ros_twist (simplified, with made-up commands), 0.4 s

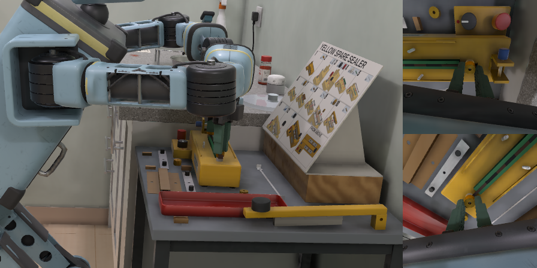R 461 -81 94, 0 0 -100, 57 82 0, 20. L 462 129 93, 1 0 -100, 23 97 0, 20. Base. Camera 217 -1636 536, 12 96 -25, 99 -10 9

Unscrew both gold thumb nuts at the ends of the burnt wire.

right_twist: {linear: {x: 0.000, y: 0.000, z: 0.000}, angular: {x: -0.02, y: 0.01, z: 2.18}}
right_gripper: {position: 0.011}
left_twist: {linear: {x: 0.000, y: 0.000, z: 0.000}, angular: {x: -0.01, y: -0.01, z: 2.18}}
left_gripper: {position: 0.011}
cmd_vel: {linear: {x: 0.000, y: 0.000}, angular: {z: 0.000}}
